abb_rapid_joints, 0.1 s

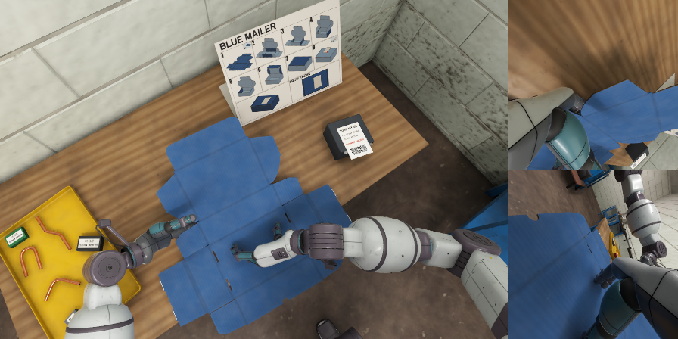R joints 40 36 -41 127 36 -58 -43, 569 -11 24, 58 2 -82, 3 100 4, 119, tips 21 -15 150, 30 129 154, 6 130 154. L joints 63 46 -44 91 107 -68 97, 710 114 114, -15 -99 2, -20 5 98, 119, tips 21 14 152, 29 -129 153, 6 -133 154. Torso joints 468. Base. Camera 483 57 978, 28 -18 -94, -56 -83 0
T_ROB_R: MoveAbsJ [39.8,35.6,-41.4,127.0,35.6,-58.4,-43.2], vmax, fine, tool0;
T_ROB_R: g_MoveTo 119.0;
T_ROB_R: Set_thumb [21.1,-15.3,150.3];
T_ROB_R: Set_index [29.7,128.5,153.9];
T_ROB_R: Set_middle [5.7,130.0,154.5];
T_ROB_L: MoveAbsJ [62.8,45.8,-44.4,90.9,107.2,-67.9,96.7], vmax, fine, tool0;
T_ROB_L: g_MoveTo 119.0;
T_ROB_L: Set_thumb [21.4,13.9,151.7];
T_ROB_L: Set_index [28.9,-128.8,153.3];
T_ROB_L: Set_middle [5.6,-132.8,153.8];
Set_torso [467.6];
Set_base [0.0,0.0,0.0];

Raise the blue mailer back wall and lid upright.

T_ROB_R: MoveAbsJ [39.7,35.4,-41.7,126.4,35.7,-58.0,-43.7], vmax, fine, tool0;
T_ROB_R: Set_thumb [22.1,-12.2,151.3];
T_ROB_R: Set_index [33.3,133.4,152.0];
T_ROB_R: Set_middle [5.7,130.7,154.4];
T_ROB_L: MoveAbsJ [61.1,46.7,-43.5,92.0,109.6,-66.0,93.0], vmax, fine, tool0;
T_ROB_L: Set_thumb [21.5,14.0,152.2];
T_ROB_L: Set_index [29.9,-124.8,154.3];
T_ROB_L: Set_middle [4.8,-126.8,154.9];
